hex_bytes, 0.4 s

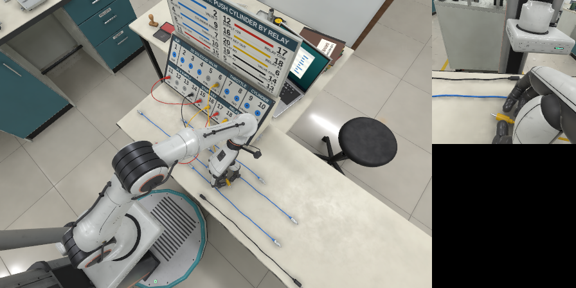R 14 888 149, 20 90 -39, -89 0 -45, 7, tips 24 46 154, 25 88 157, 9 62 105, -14 57 94, -30 55 84. Base. Camera 892, -4 93 36, 100 5 0

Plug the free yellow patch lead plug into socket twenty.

7F0804829800800800F22800800800800800800800800800800800800800800800800800800
